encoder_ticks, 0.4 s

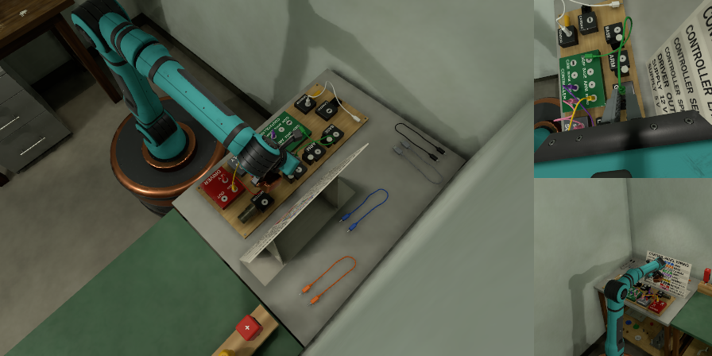R joints -16 7 101 36 74 82, 660 305 127, -12 56 -82, 97 22 0, 11. Camera 1059 23 1019, -39 18 -90, 55 84 -7
1865,2122,3195,2461,2886,2983,11

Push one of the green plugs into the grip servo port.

1869,2143,3231,2514,2855,2930,0
